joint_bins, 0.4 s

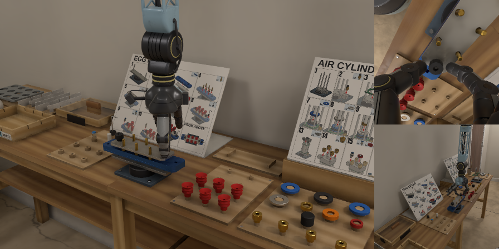R joints 10 71 0 106 -12 3 -27, 603 -90 897, 0 0 -100, 87 49 0, 33, tips 0 -29 176, 30 124 157, 0 27 178, -30 125 157. Torso joints 874. Base. Camera -279 -722 1381, 79 50 -36, 53 -85 -1

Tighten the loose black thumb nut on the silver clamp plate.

128 128 128 128 128 128 128 42 128 132 128 128 128 128 128 124 128 128 128 128 128 128 128 128
